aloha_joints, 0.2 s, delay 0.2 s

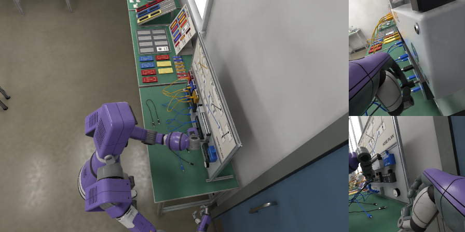R joints 59 46 -80 37 1 77 102, 475 -264 120, -10 86 -50, 80 37 47, 12, tips 18 28 106, 18 66 108, 6 43 74, -10 40 66. L joints 51 1 -26 71 -30 -108 106, 565 203 148, 28 12 -95, 4 -99 -11, 0, tips 18 -36 105, 19 -57 108, 6 -45 63, -10 -43 56. Torso joints 526. Base. Camera 167 -446 1576, 17 50 -85, 98 -19 8
[0.892, 0.025, -0.449, 1.241, -0.527, -1.884, 1.853, 0.00, 0.018, -0.036, 0.105, 0.019, -0.057, 0.108, 0.006, -0.045, 0.063, -0.010, -0.043, 0.056, 1.023, 0.805, -1.390, 0.639, 0.017, 1.336, 1.788, 0.12, 0.018, 0.028, 0.106, 0.018, 0.066, 0.108, 0.006, 0.043, 0.074, -0.010, 0.040, 0.066, 0.526, 0.000, 0.000, 0.000]

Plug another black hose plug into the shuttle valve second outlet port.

[0.900, 0.023, -0.447, 1.226, -0.526, -1.876, 1.855, 0.00, 0.019, -0.045, 0.102, 0.021, -0.047, 0.102, 0.006, -0.045, 0.063, -0.010, -0.044, 0.055, 1.023, 0.803, -1.390, 0.636, 0.016, 1.337, 1.788, 0.12, 0.018, 0.028, 0.106, 0.018, 0.066, 0.108, 0.006, 0.043, 0.073, -0.010, 0.040, 0.066, 0.526, 0.000, 0.000, 0.000]
